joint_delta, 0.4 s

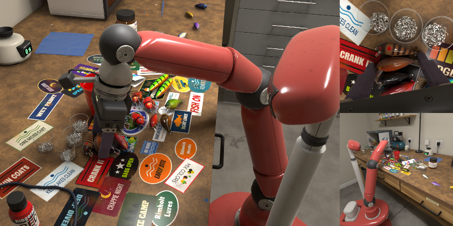R joints -29 13 50 61 -9 94 1, 247 438 915, 5 27 -96, 96 -28 -2, 71. Torso joints 178. Camera -251 627 1401, 63 -47 -62, -59 -81 3

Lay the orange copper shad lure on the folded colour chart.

R496503499493496504502496
